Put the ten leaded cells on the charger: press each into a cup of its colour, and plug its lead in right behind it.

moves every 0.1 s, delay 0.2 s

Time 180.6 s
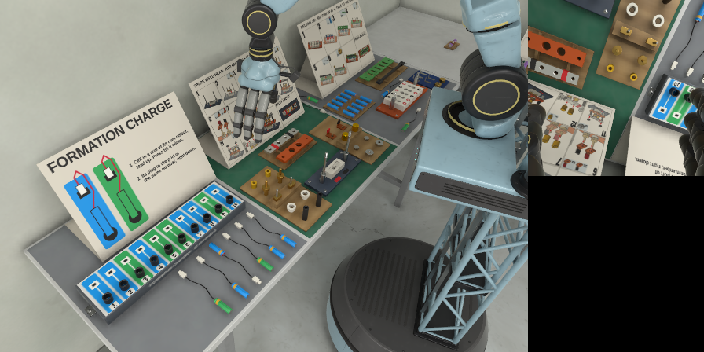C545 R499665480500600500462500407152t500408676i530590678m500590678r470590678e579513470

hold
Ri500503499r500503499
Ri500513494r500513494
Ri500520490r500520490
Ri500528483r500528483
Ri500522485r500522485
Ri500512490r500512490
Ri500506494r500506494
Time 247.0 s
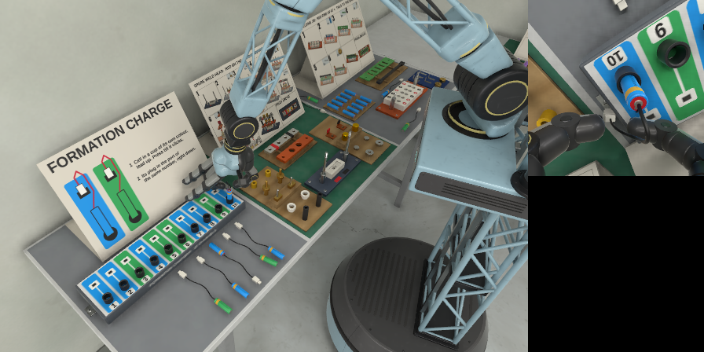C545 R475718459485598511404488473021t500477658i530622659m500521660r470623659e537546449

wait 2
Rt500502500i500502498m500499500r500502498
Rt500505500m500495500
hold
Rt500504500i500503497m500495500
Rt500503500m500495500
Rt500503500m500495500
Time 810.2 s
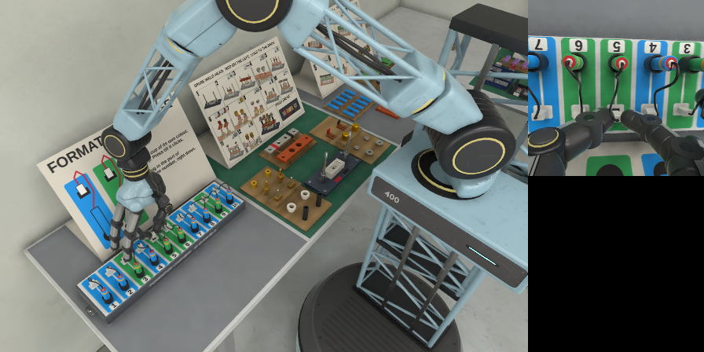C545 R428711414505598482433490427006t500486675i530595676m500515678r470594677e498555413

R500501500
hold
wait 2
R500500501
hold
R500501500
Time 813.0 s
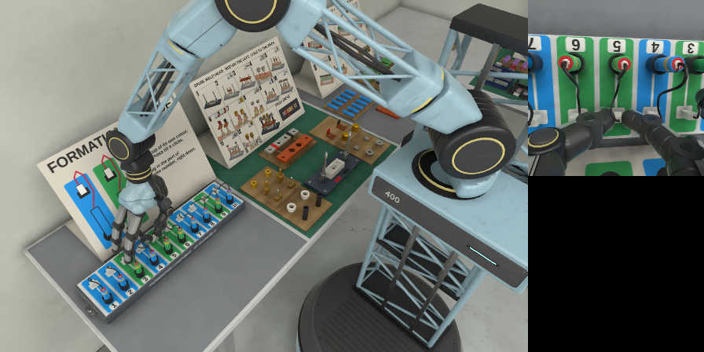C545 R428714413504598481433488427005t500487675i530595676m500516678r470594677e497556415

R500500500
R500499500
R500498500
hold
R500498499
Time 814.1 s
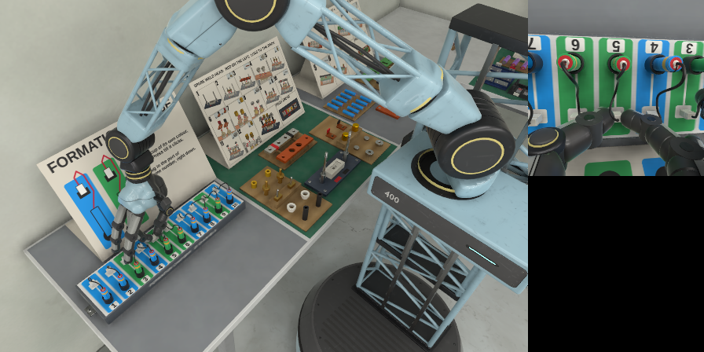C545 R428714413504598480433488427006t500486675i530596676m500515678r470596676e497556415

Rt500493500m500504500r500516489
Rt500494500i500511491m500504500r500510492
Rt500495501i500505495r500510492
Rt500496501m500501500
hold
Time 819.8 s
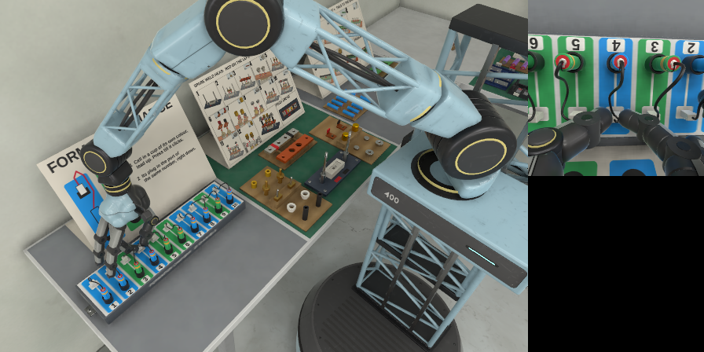C545 R420714404507598484433493426006t500484675i530595676m500513678r470594676e494561405

R500495500
R500494500
R501493500
hold
hold
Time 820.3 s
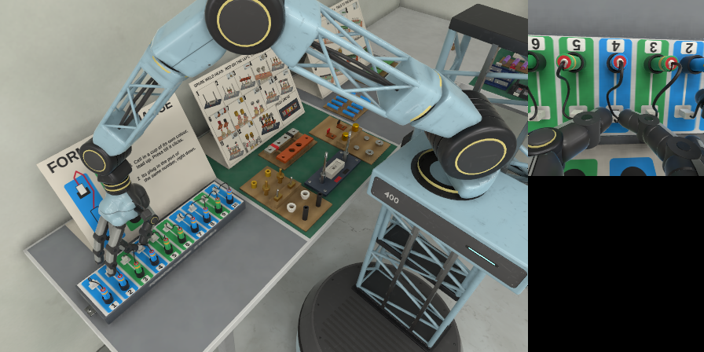C545 R420712405507598484433493426006t500484675i530595676m500513678r470594676e495560405

hold
hold
hold
R500500499502499500500
R500500498503499500500
R500500497503500500500
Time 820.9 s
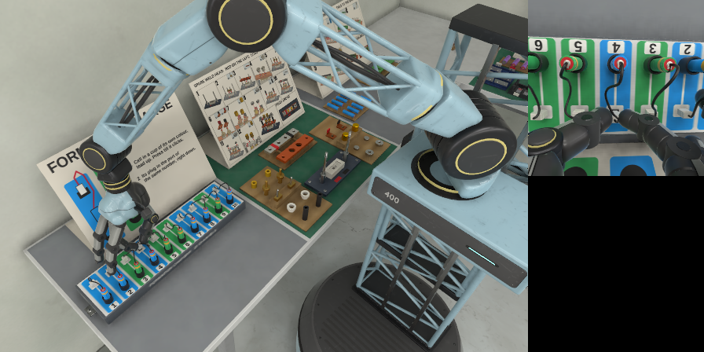C545 R421711405507599484433493426006t500484675i530595676m500513678r470594676e495560404

R501501499503500500500
hold
R500502500
R500503500
R500503500
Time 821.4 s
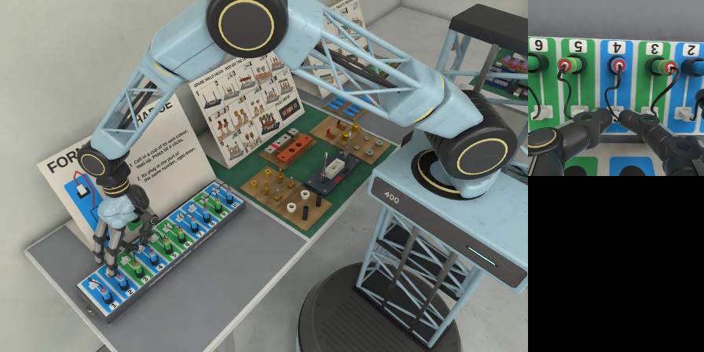C545 R421712404507599489433496425006t500484675i530595676m500513678r470594676e495560401

R500502500
hold
hold
R500501500
R500500500
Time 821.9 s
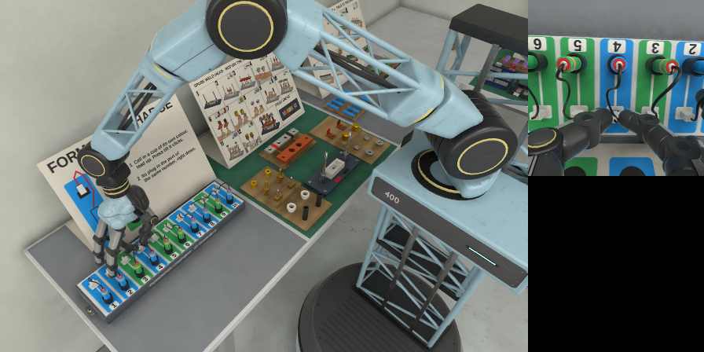C545 R421712404507599489434496425005t500484675i530595676m500513678r470594676e495560401

R500499499
hold
R500499499
hold
hold
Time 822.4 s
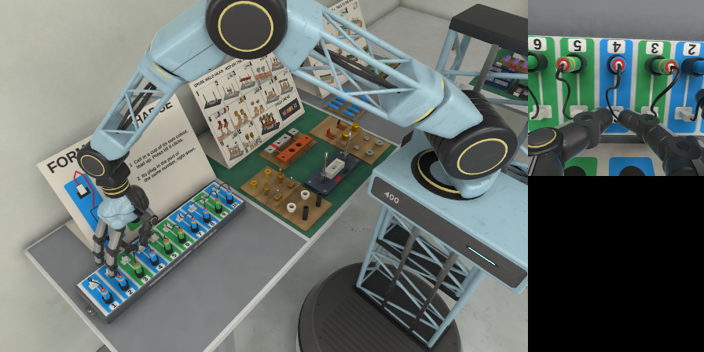C545 R421712404507599489434497425005t500484675i530595676m500513678r470594676e495560400

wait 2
R500501499
R500502499
R500502499
R500502499
hold
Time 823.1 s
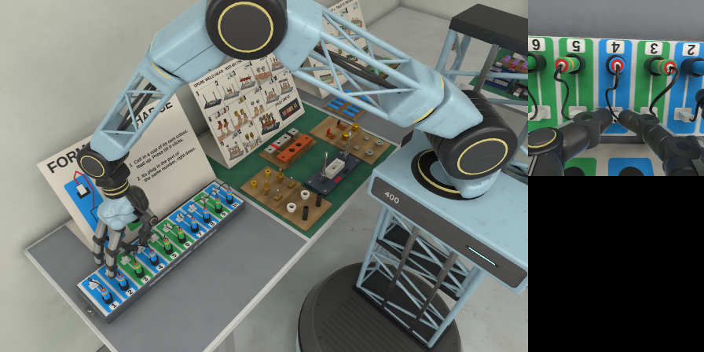C545 R420712404507599489434497425005t500484675i530595676m500513678r470594676e495560400

hold
R501502500
hold
R501503500
hold
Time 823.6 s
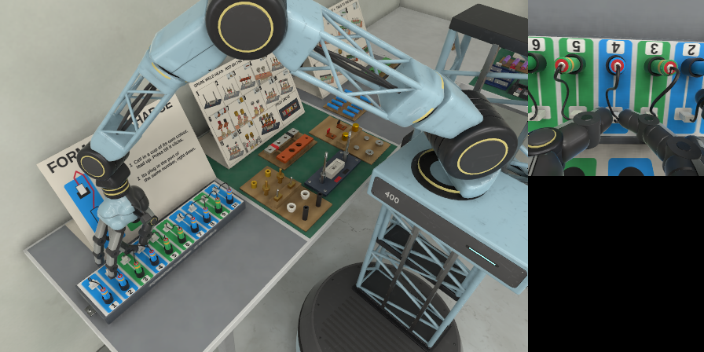C545 R421713404507599489434497425005t500484675i530595676m500513678r470594676e495560400

R501503500
R500503500
hold
hold
R500503501
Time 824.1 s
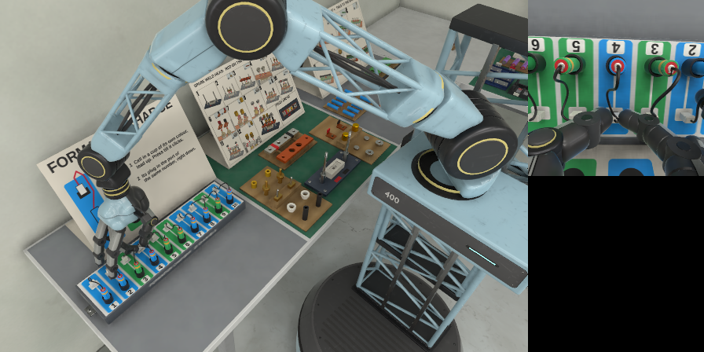C545 R421713404507599489434496425005t500484675i530595676m500513678r470594676e495561400

R500504501
R500506501
R500507501
R500508501
R500507500
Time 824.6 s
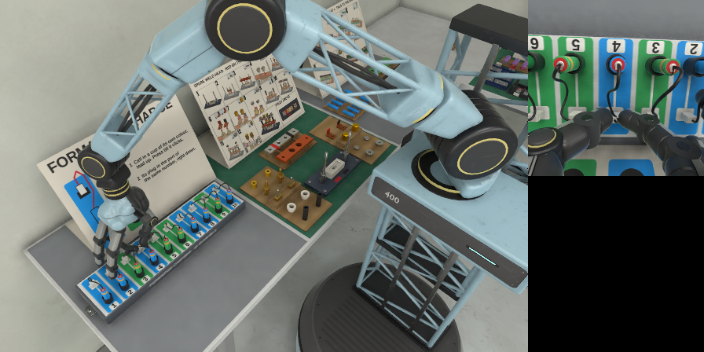C545 R420714404507599489434496425005t500484675i530595676m500513678r470594676e494561401

R501506500
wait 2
R500504500
R500502500
R501500500
R501499500
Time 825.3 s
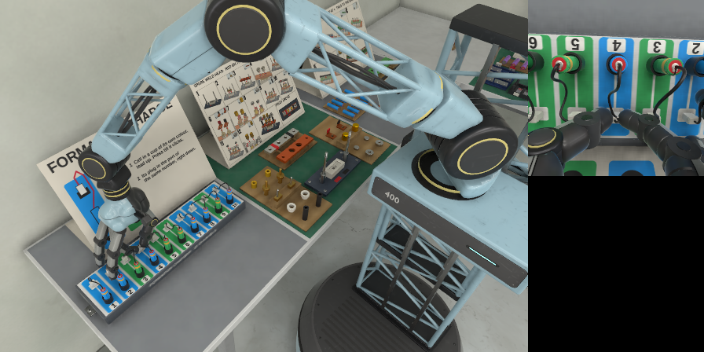C545 R420714404507599489434496425005t500484675i530595676m500513678r470594676e494562401

R500498500
R500497500
hold
hold
R500499500m500474487r500501500
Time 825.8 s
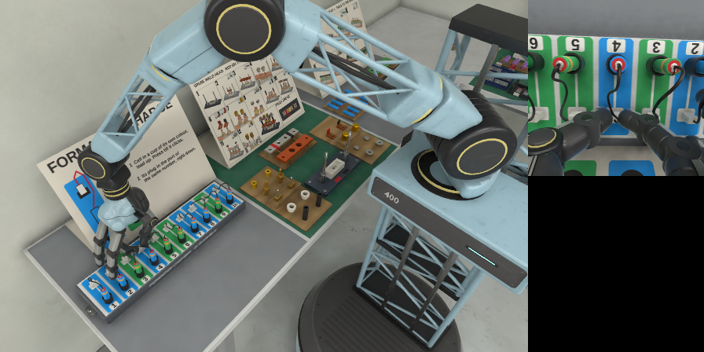C545 R420714404507599489433497425005t500484675i530595676m500513678r470594676e494561401

R500500500t500512495i500508496m500481491r500508496
Rt500502499i500520489m500495497r500520489
Rt500496500i500522487m500505500r500522486
Rt500495501i500520487m500506500r500520486
Rt500495500i500514489m500506500r500513490
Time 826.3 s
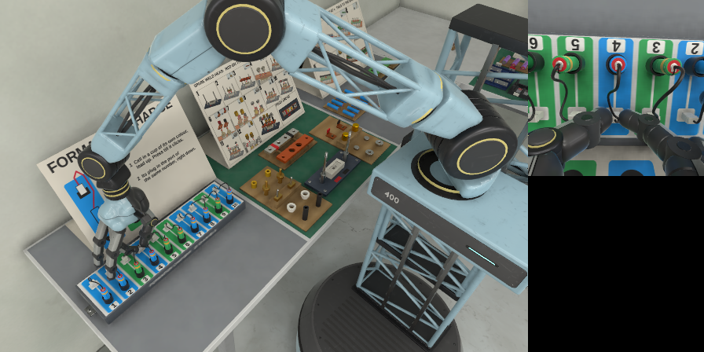C545 R420714404507599489434497425007t500483675i530607670m500514678r470607670e494561401

Ri500508493
Rt500499500m500501500r500504497
Rr500502498
hold
hold
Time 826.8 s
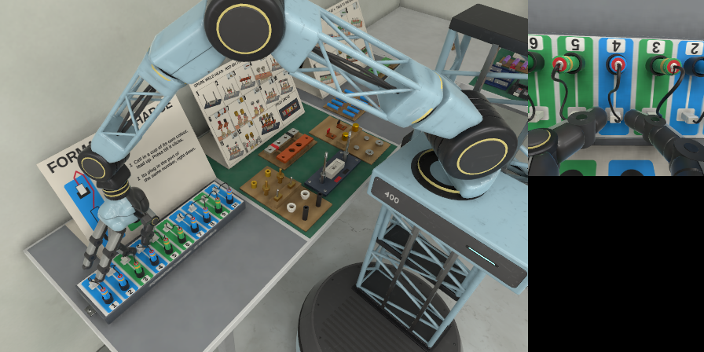C545 R420714404507599489434497425017t500478676i530624657m500519678r470624657e494561401

R500499501
R499498502499500500500
R498496503498500500500
R497494503497500500500
R496493503
R495493503498501500500
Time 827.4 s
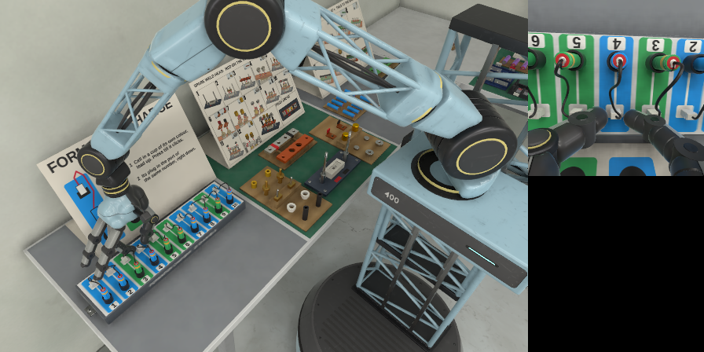C545 R420712405507599486434495425017t500479676i530624657m500519678r470624657e494561403

R493494501
R491495500499500500500
R490497495
R491499492
R491500490
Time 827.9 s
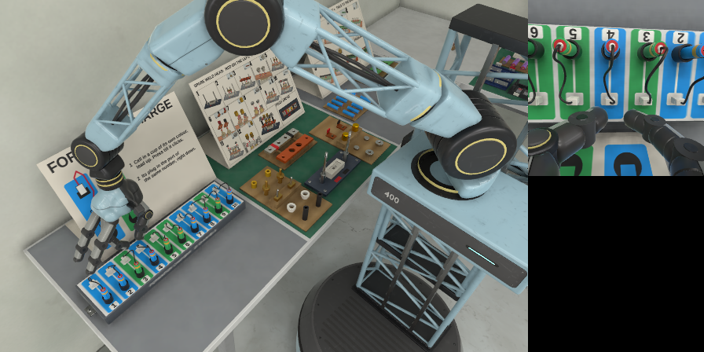C545 R415709405507598484433493426017t500479676i530624657m500519678r470624657e494562405

R491501490
R494502490
R496502490
R499504491
R500505493
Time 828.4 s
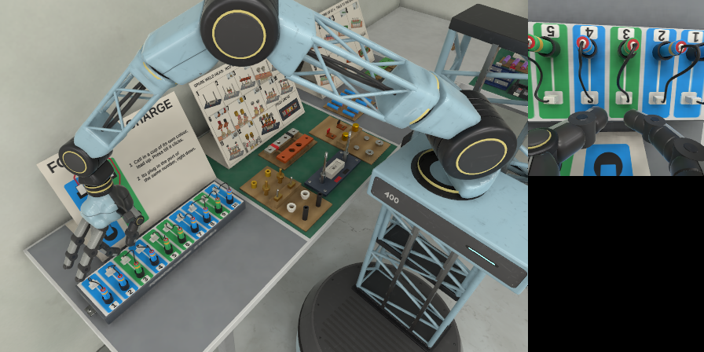C545 R412710400507599484433493426017t500479676i530624657m500519678r470624657e492565402

R502505495
R503504495
R504503496
R504503497
R503502498
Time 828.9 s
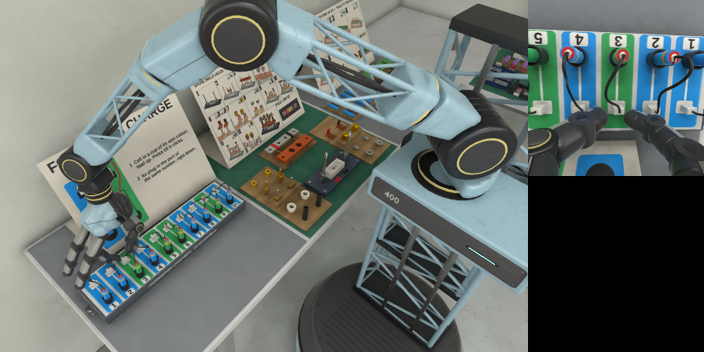C545 R413713397507598484433493426017t500479676i530624657m500519678r470624657e492566400

hold
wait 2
R500501498t500503500m500497500
R499501497t500505500m500495500
R499501497
Rt500505500m500495500
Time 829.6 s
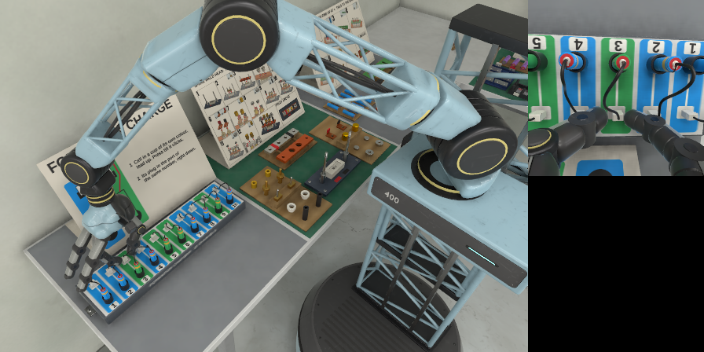C545 R413713396507598484433493426015t500480676i530624657m500518678r470624657e492566400

Rt500499500m500499500
Rt500506497i500498502m500490496r500499502
Rt500513494i500494505m500480491r500496504
Rt500518492i500493506m500473487r500493506
Ri500492506r500493506
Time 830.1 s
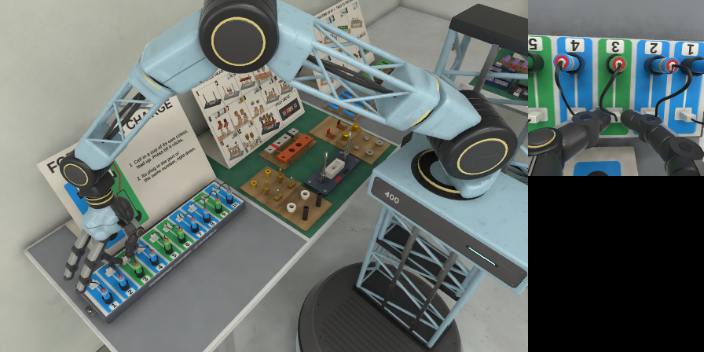C545 R413714395507599484433493426008t500483676i530624658m500514678r470625657e492566400

Ri500492506m500475488r500492506
Ri500492506r500492506
Ri500492505r500492506
Ri500492505r500492505
Ri500492505r500492505
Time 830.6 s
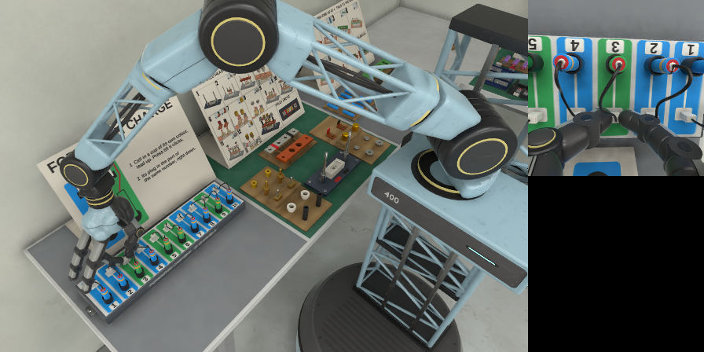C545 R413714395507598484433493426006t500484675i530612666m500513677r470613666e492566400

Ri500492505r500492505
Ri500492505r500492505
Ri500491504r500493504
Rr500496502
hold
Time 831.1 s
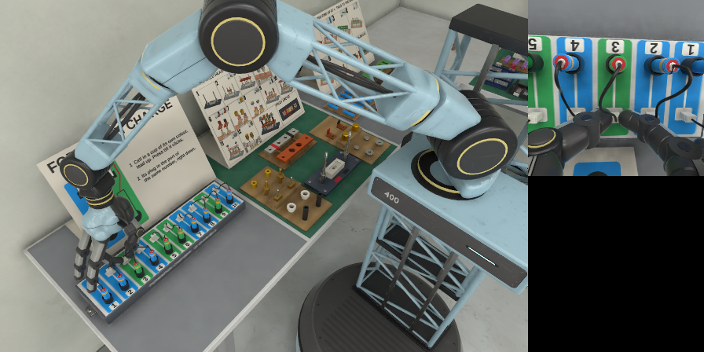C545 R413714395507598484433493426006t500484675i530601674m500513677r470601674e492566400

hold
R500498500i500499501r500498500
hold
R500498500r500498501
R500497500r500498501
hold
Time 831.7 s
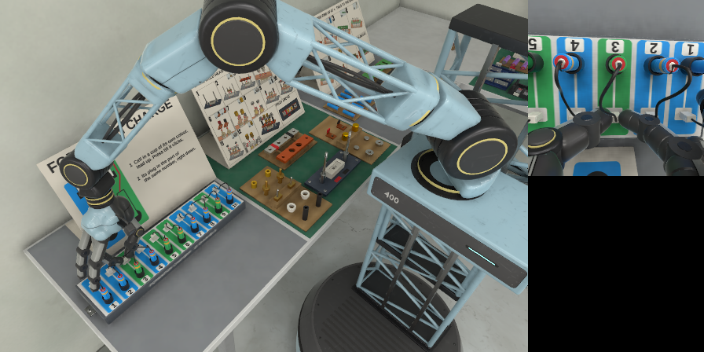C545 R413714395507598484433493426006t500484675i530595676m500513677r470596675e492566400

hold
hold
R501497501
hold
hold
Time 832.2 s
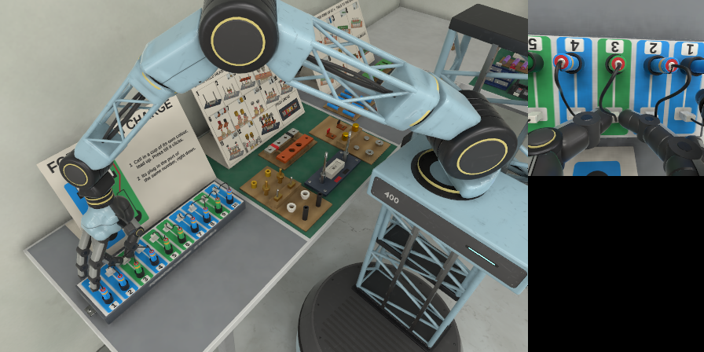C545 R413713395507598484433493426006t500484675i530595676m500513678r470595676e492566400

R501498501
hold
hold
hold
R501497500
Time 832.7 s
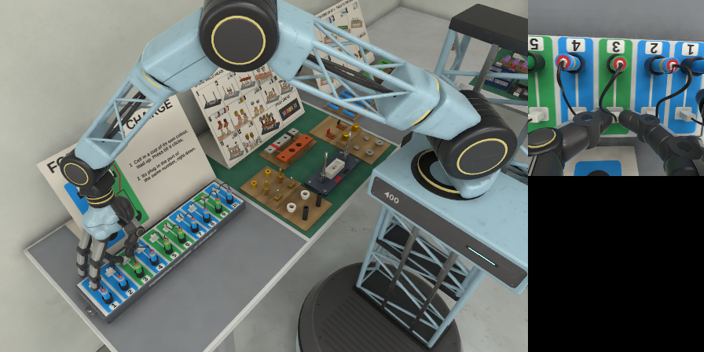C545 R413713395507598484433493426006t500484675i530595676m500513678r470595676e492565400

R501496500
R501495501
R500495501
R500497500
hold
hold
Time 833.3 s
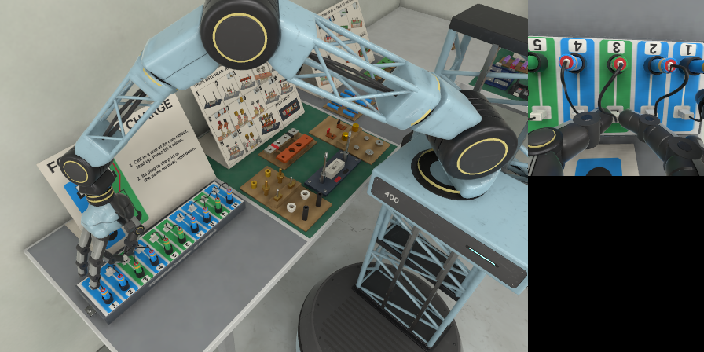C545 R413712396507599484433493426006t500484675i530595676m500513678r470595676e492564400

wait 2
R501501499
R501502499
R500502499
hold
R500501500
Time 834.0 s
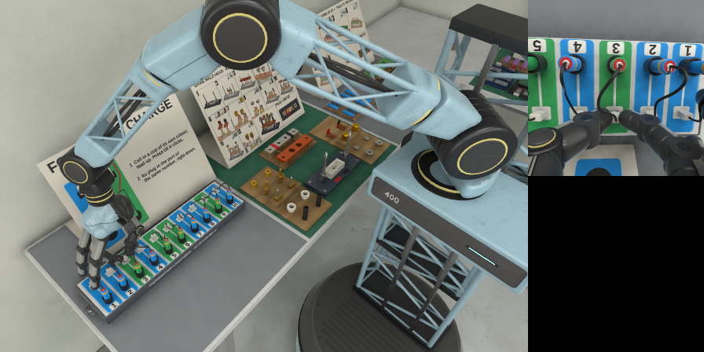C545 R413712395507599484433493426006t500484675i530595676m500513678r470595676e492565400

R500502500
R500503500
hold
hold
hold
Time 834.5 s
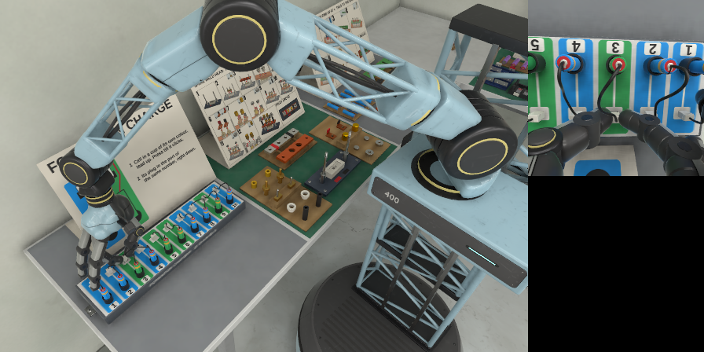C545 R413713395507599484433493426006t500484675i530595676m500513678r470595676e492565400

R501503500
R501505500
R500506500
R500507500
R500508501
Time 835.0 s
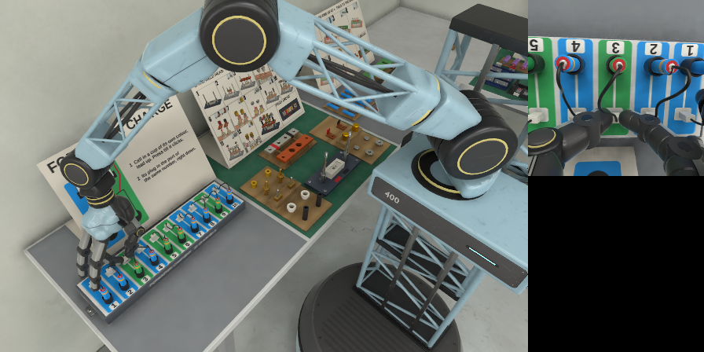C545 R413713395507599484433493426005t500484675i530595676m500513678r470595676e492566400

R501507501
R501507500
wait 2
R500505500
R500503501
R501501501
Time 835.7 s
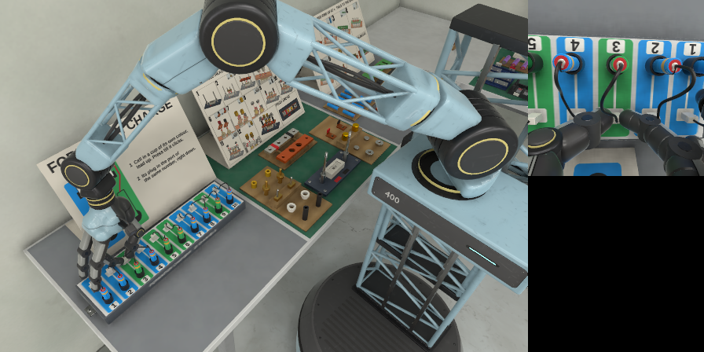C545 R413714395507599484433493426005t500485675i530595676m500513678r470595676e491566400

R501499500
R501498500
hold
hold
Rt500515494i500502499m500478489r500503499
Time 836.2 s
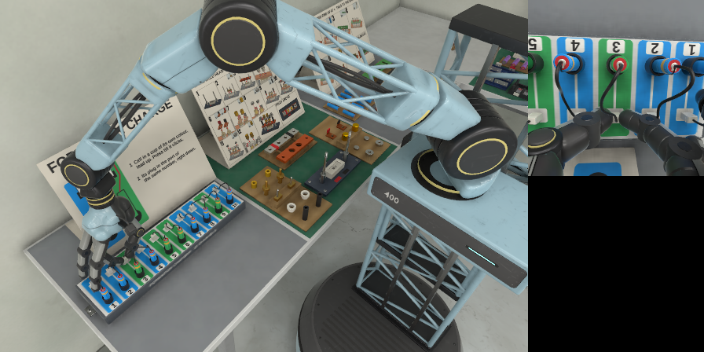C545 R413714395507598484433493426006t500484675i530595676m500513678r470595676e492566400

R500499501t500507498i500514493m500488495r500514492
Rt500498500i500521487m500501499r500517491
Rt500495501i500525483m500506501r500520487
Rt500495500i500516489m500506500r500518487
R500500500t500495500i500510492m500505500r500513490
Rt500498500i500504496m500502500
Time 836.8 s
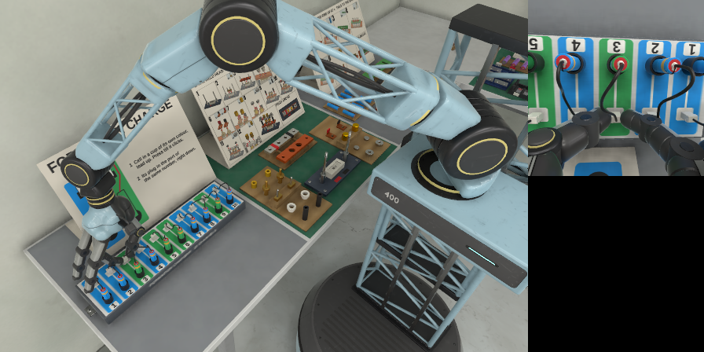C545 R413714395507598484433493426012t500481676i530618662m500517678r470614665e492566400

hold
Rm500499500
Rt500501500
hold
hold
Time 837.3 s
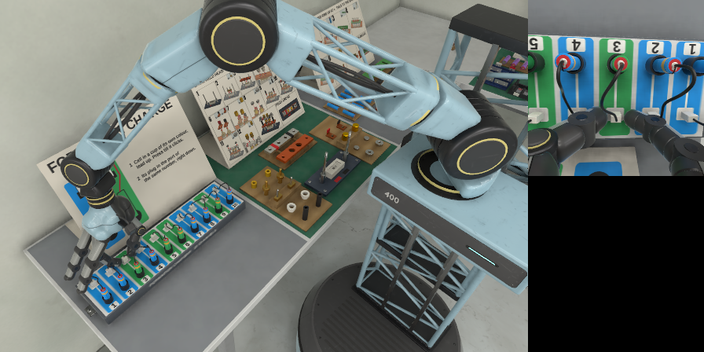C545 R413714395507599484433493426016t500479676i530624657m500519678r470625657e492566400

R500499500
R499498501
R498496502
R497494503e500498498
R495493503e500499498
R494493502
R493494501
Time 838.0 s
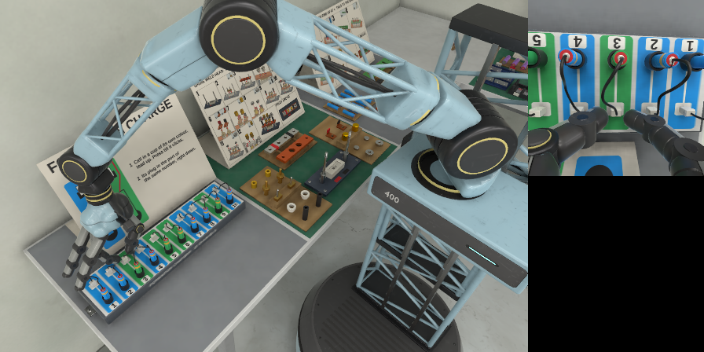C545 R412711397507599484433493426016t500479676i530624657m500519678r470625657e492565400

R491494499
R490497495
R490499492
R490500490
R491501489
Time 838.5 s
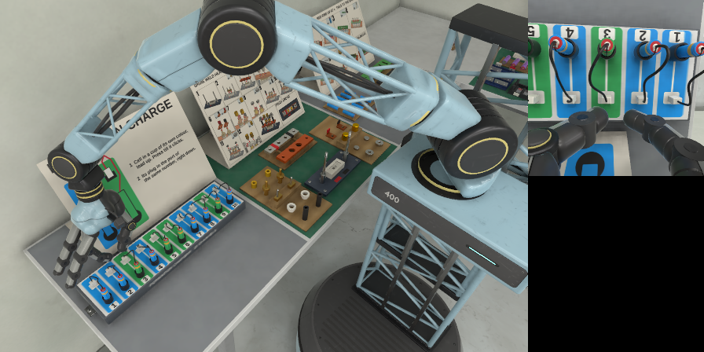C545 R407709395507598484433493426016t500479676i530624657m500519678r470625657e491567399

R493503489
R495504490
R498503492
R501504493
R503505494
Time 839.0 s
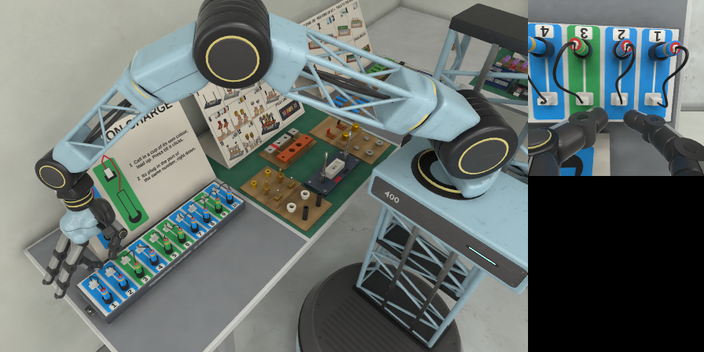C545 R403711390507599484433493426016t500479676i530624657m500519678r470625657e489571396

R504505495
R504503496
R503502496
R502502497
R502502498
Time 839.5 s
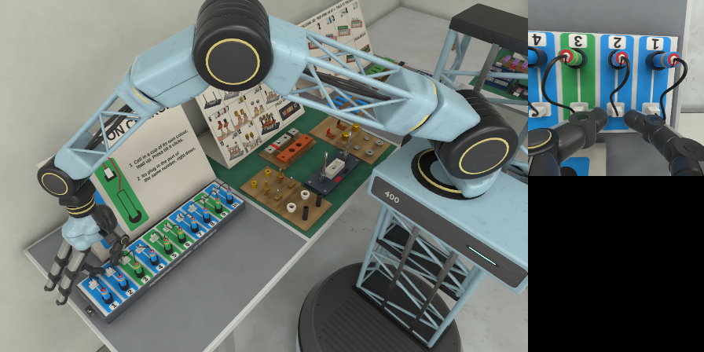C545 R405713387507599484433493426016t500479676i530624657m500519678r470625657e489571395

hold
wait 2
Rt500503500m500497500
R501500499t500504500m500496500
Rt500504500m500496500
Rt500504500m500496500
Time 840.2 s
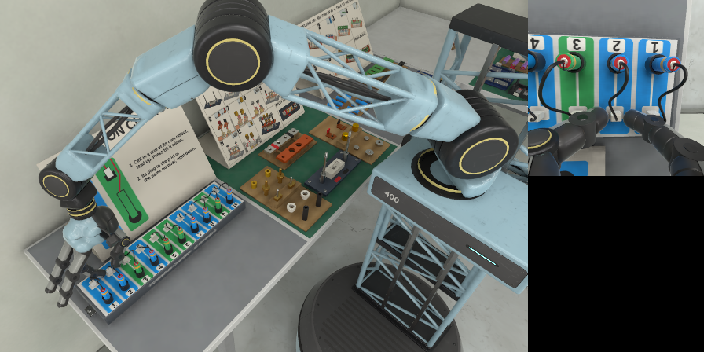C545 R406713387507599484433493426014t500480676i530624657m500517678r470625657e489571395

R500500500t500501500m500499500
Rt500506498i500499501m500491497r500499501
Rt500512495i500497503m500481492r500495504
Rt500517492i500494505m500474487r500491507
Ri500492506r500492507
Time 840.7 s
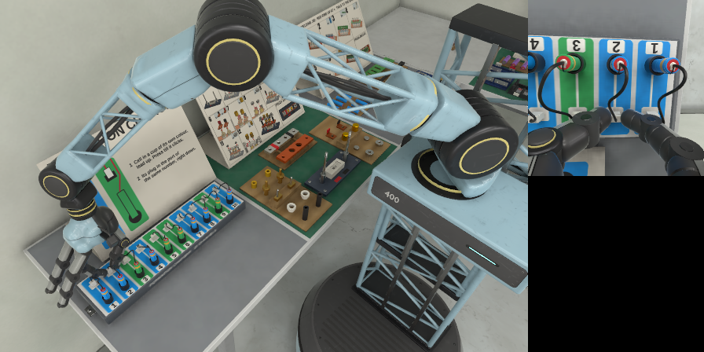C545 R406713387507598484433493426008t500483676i530624657m500514678r470624658e489571395

Ri500492506m500475488r500492506
Rt500516493i500492506r500492506
Ri500492505r500492505
Ri500492505r500492505
R500501501i500492505r500492505
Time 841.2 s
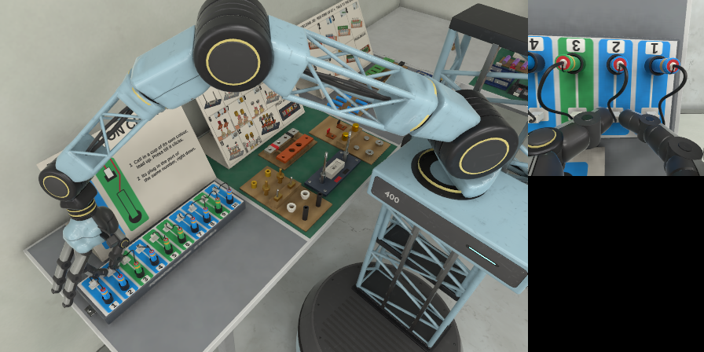C545 R406713387507598484433493426005t500484675i530613665m500513677r470611668e489571395

R500503501i500494504r500492505
R500504501i500494504
R500505500i500493504
R500506500i500493504
R501507500i500493504
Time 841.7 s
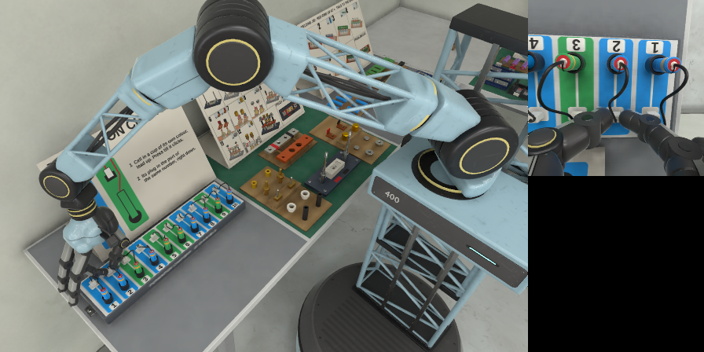C545 R406714387507598484433493426005t500485675i530603672m500513677r470601674e489571395

R501507500
R500507500
hold
hold
R501504500
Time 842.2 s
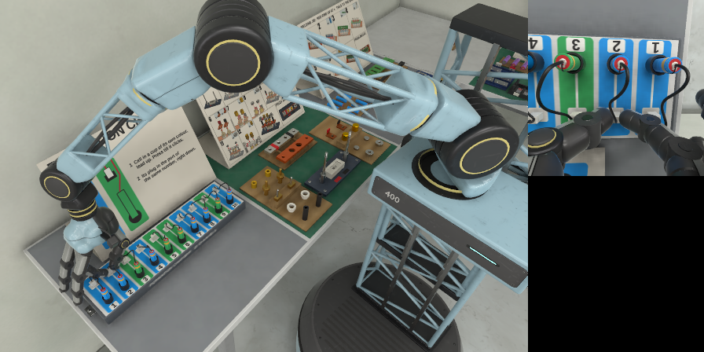C545 R406714387507598484433493426005t500485675i530595676m500513677r470600675e489572395

R501502500
R501500500
R501499500
R500498500
R500497500
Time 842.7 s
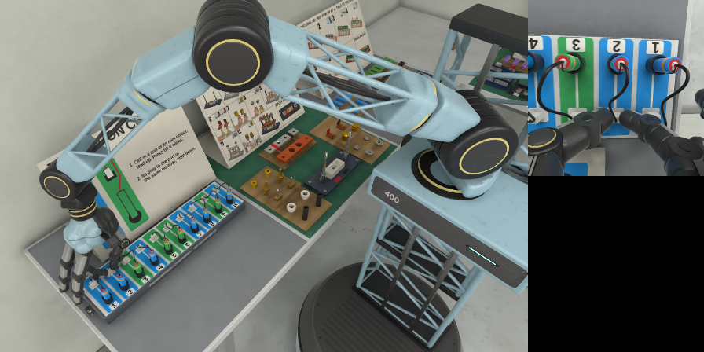C545 R406714387507598484433493426005t500485675i530595676m500514678r470600675e489571395

hold
hold
hold
R500497500
hold
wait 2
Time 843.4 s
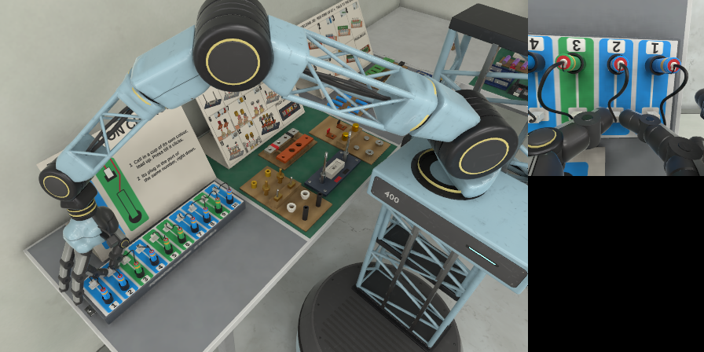C545 R406713387507598484433493426006t500484675i530595676m500513678r470600675e489571395

R500497500
hold
hold
Rt500512495m500482491
Rt500509497i500502499m500488495r500501499
Rt500505499i500506497m500493498r500504497
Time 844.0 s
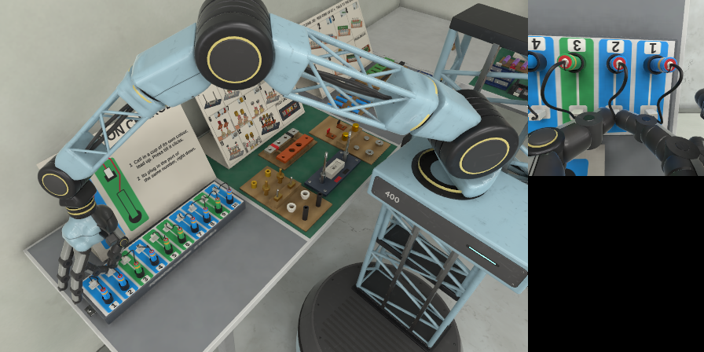C545 R405712387507599484433493426000t500487674i530595676m500509676r470600675e490570395

Rt500503499i500508496m500496499r500505497
Rt500501500i500512493m500499500r500509494
Rt500496501i500516490m500505501r500516490
Rt500493501i500519488m500509502r500516489
Rt500492501i500517487m500509502r500515489
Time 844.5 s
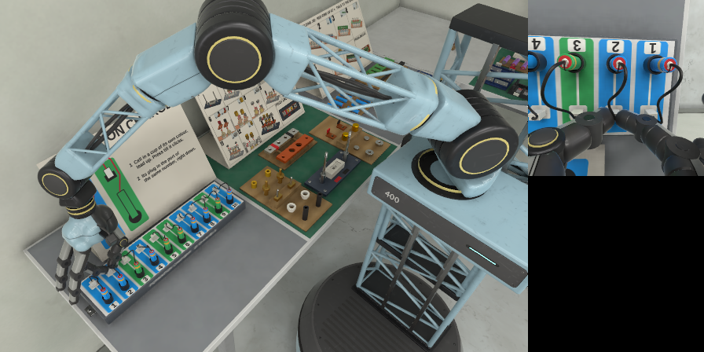C545 R405712387507598484433493426000t500486675i530605671m500510677r470607670e490570395

Rt500493500m500508501r500506494
Rt500497500m500503500r500505496
Rr500503497
hold
Rt500501500
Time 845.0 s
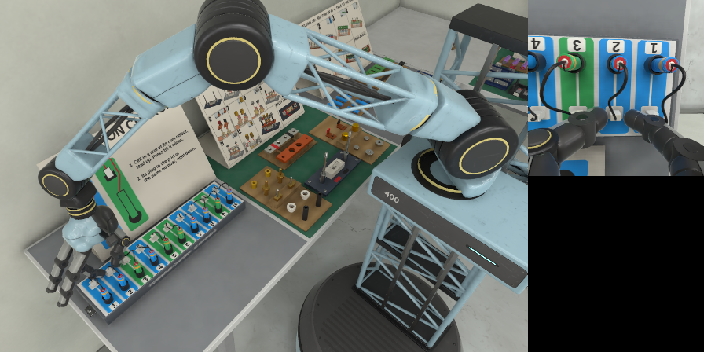C545 R406713387507599484433493426018t500478676i530624657m500519678r470624658e490570395

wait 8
R499499501
R498498501
R497496503
R497494504
R497491504
